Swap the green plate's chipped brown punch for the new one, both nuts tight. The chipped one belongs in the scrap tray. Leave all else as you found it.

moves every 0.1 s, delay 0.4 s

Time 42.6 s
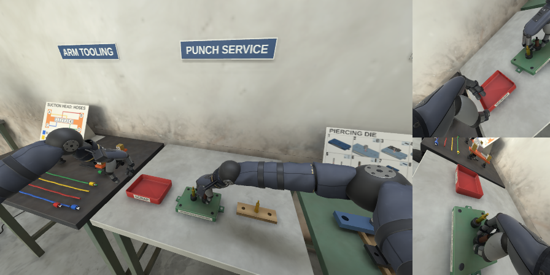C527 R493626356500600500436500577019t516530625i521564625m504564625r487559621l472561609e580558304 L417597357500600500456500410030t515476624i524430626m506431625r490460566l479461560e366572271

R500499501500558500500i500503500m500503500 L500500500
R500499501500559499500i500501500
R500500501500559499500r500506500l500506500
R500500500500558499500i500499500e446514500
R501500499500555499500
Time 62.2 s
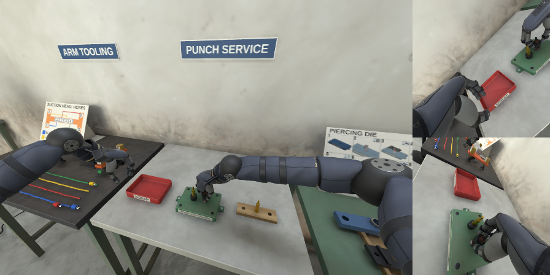C527 R494620356500600500435499576019t515531624i521565625m503564625r487560622l473562609e581554303 L418597357500600500456500410030t515476624i524430626m506431625r490460566l479461560e366572271

R510474497500503500500 L525500500500504500500
R522474493500506500500 L535500500500506500500
R536480488499510500500 L544501499500507500500
R547489484499512500500 L550501499500507500500
R552496483500513500500 L554501499500508500500
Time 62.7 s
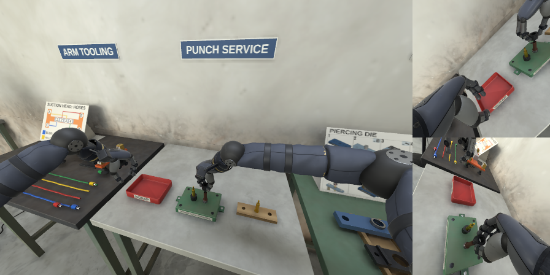C527 R495607356500600500436499576019t514531624i522565625m503564625r487560622l473562609e582548302 L422597357500600500454500411030t515476624i524430626m506431625r490460566l479461560e367573272

R553500483500514500500e540496470 L554501499500508500500
R552502483499514500500t503515495m501494498 L553502500501508500500
R551502482499513499500 L553502500500508500500
R552502482500513499500 L554502499500509500500
R553501482500513500500 L554501499501508500500e534499526
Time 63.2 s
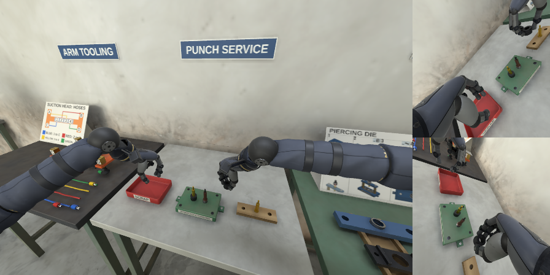C527 R514600349499600501450499587019t514531624i522565625m503564625r487560622l473562609e599543292 L445597356500600499444500417030t515476624i524430626m506431625r490460566l479461560e376577285

R553501482499513500500 L554503499500506500500
R552501482499514499500 L552507500500505500500
R552502482499514499500 L542521500
R551502483500513500500e519511457 L528534500
R549502484500512500500e516510457 L513538499
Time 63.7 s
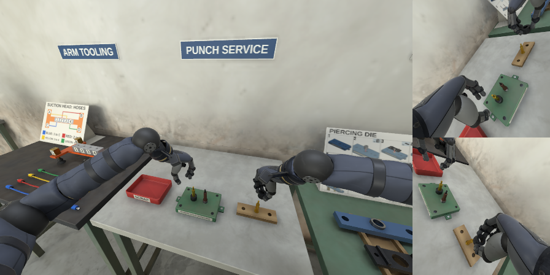C527 R546601338499600501477499597019t515531624i522565625m504564625r487560622l473562609e618545272 L477599356499600500431499428030t515476624i524430626m506431625r490460566l479461560e393579300

R545500484500512499500 L503534499501500499500
R535500487499509499500 L499526500
R524501492499506500500 L499517500
R513501497 L499509500
R505500499500501499500 L500503500
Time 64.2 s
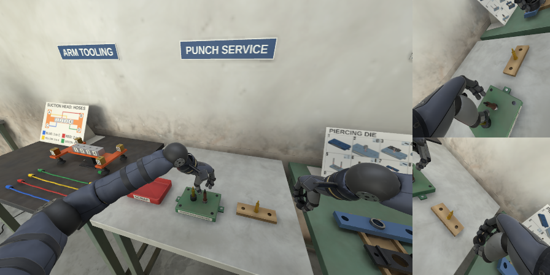C527 R574602329499600501502499600019t515531624i522565625m504564625r487560622l473562609e630551248 L494613356499600499428499430030t515476624i524430626m506431625r490460566l479461560e406585306

hold
hold
hold
hold
Lt500496500i500505500m500505500
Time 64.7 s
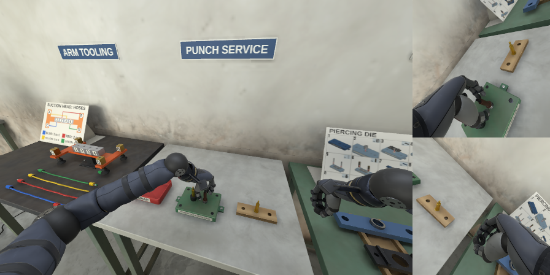C527 R583602326500600500510500600019t515531624i522565625m504564625r487560622l473562609e632555238 L494620356500600500428500430030t515476624i524430626m506431625r490460566l479461560e406589304

R499500500 L499499500
Li500506500m500505500
Lt500497501i500506500m500505500
Lt500497501i500506500m500505500
Lt500496500i500506500m500505500
Lt500494500i500506500m500505500
Lt500494500i500506500m500505500
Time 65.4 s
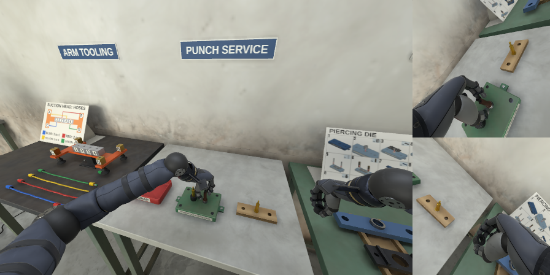C527 R583602326500600500510500600019t515531624i522565625m504564625r487560622l473562609e632555239 L493620356500600500428500430022t515472624i524435626m506435625r490460566l479461560e406589304

Lt500495500i500507500m500505500
Li500501500m500505500
Lt500497499i499504499m500501499
Lt501491497i499505498m500503498r500500499l500500499
Lt501486496i498508497m500505497r501500497l500500497
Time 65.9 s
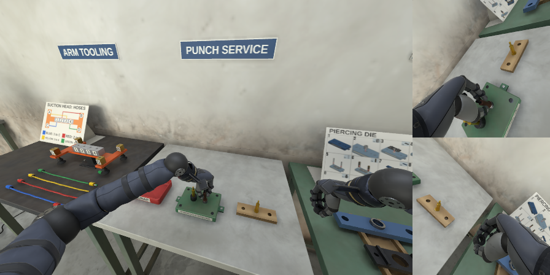C527 R583602326500600500510500600019t515531624i522565625m504564625r487560622l473562609e632555239 L493620356500600500428500430008t515466625i524443626m506443626r490460566l479461560e406589304

Lt501488496
L500498500r500500497
L500495500r500500497l501499498
L500490500l501499498
L500487500r500500497l501499498
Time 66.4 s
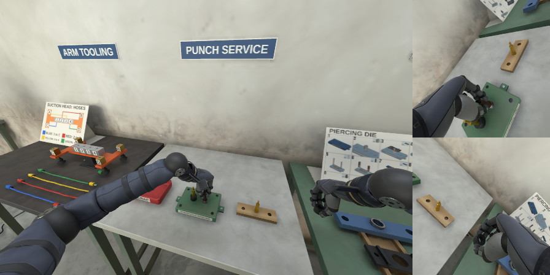C527 R583602326500600500510500600019t515531624i522565625m504564625r487560622l473562609e632555239 L493620356500600500428500430004t515464625i524445626m506445625r490460565l479461559e406589304

L500480499t502489497r500500497l500500498
L500472499t502488496l500500498
Rt503515495i499490497m501493497 L499463501t502486496i498508497m500506497r500499497l500500498
L497456501499500500500t502485495i498509497m500507497l500499498
L487461504497498496500e493480502
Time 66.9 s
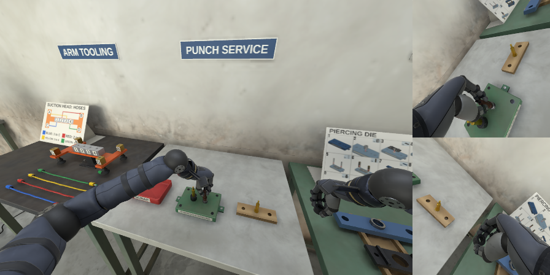C527 R583602326500600500510500600019t515531624i522565625m504564625r487560622l473562609e632555239 L493616356500600500428500430004t515464624i524446626m506445625r490460561l479460555e406588305

L472477509495494491500r499499499l500499499
L459492513493492488500m499507496l500499499
L454501514492491487500
L454504515492491486500i497509496r500498499
L456506514492492486500
